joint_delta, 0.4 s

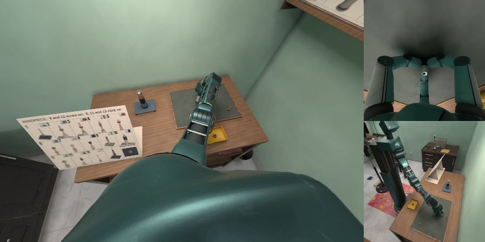R joints 40 53 42 29 -67 131, 580 -356 831, 0 0 -100, -100 -7 0, 14, tips 0 -16 135, 13 8 135, -13 8 136. Torso joints 614. Base. Camera 98 -25 1493, 48 -19 -86, -36 -93 0

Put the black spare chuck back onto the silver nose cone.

R499495531495478514486t500505496i493495495m509495494 B500500500
